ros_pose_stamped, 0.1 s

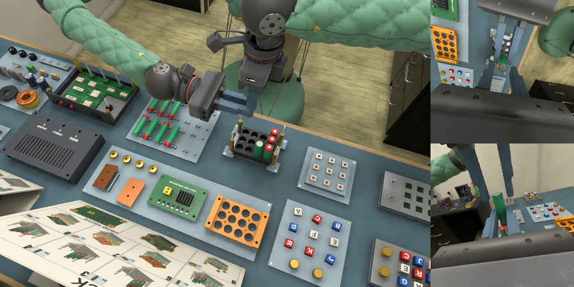R 721 124 156, -1 100 0, 100 1 1, 17. L 720 136 197, 0 0 -100, -100 0 0, 32. Base. Camera 1134 222 698, -47 -21 -86, -38 93 -1
right_pose: {position: {x: 0.7211, y: 0.1240, z: 0.1564}, orientation: {x: -0.496, y: -0.505, z: -0.498, w: 0.501}}
right_gripper: {position: 0.0167}
left_pose: {position: {x: 0.7204, y: 0.1363, z: 0.1974}, orientation: {x: 0.709, y: -0.705, z: 0.001, w: 0.001}}
left_gripper: {position: 0.0318}
base: {forward: 0.0000, left: 0.0000, turn_left: 0.000}

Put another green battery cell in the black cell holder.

right_pose: {position: {x: 0.7209, y: 0.1296, z: 0.1568}, orientation: {x: -0.495, y: -0.505, z: -0.498, w: 0.501}}
right_gripper: {position: 0.0000}
left_pose: {position: {x: 0.7203, y: 0.1364, z: 0.1976}, orientation: {x: 0.709, y: -0.705, z: 0.001, w: 0.001}}
base: {forward: -0.0001, left: 0.0001, turn_left: 0.000}
